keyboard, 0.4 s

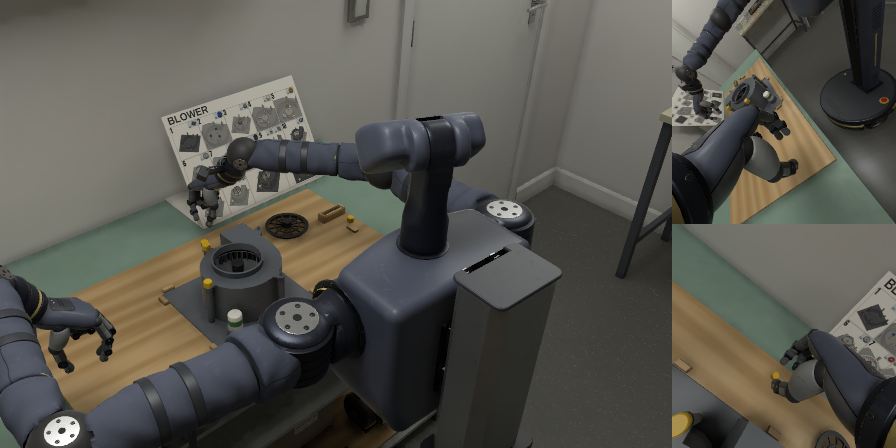R -295 940 1373, -9 99 -13, -80 1 60, 15, tips 15 26 125, 15 67 126, 6 44 74, -10 41 66, -22 39 60. L -402 864 841, 0 100 0, -81 0 -59, 40, tips 15 -19 124, 24 -74 125, 6 -75 125, -10 -41 66, -22 -39 60. Base. Camera 1050, 1 57 82, 100 -2 0

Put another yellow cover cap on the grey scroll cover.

R> a5 f49 w23 k1 e4 x1
